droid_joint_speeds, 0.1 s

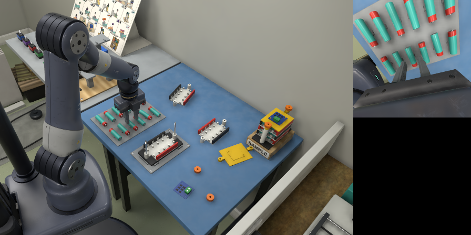R joints -33 24 108 0 48 -66, 356 192 47, 1 0 -100, 99 17 1, 31. Torso joints 520. Base. Camera 72 -612 878, 38 61 -70, 87 -49 4

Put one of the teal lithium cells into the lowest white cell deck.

[0.00, 0.00, 0.00, 0.00, 0.00, 0.00, 0.71, 0.000, 0.000, 0.000, 0.00]
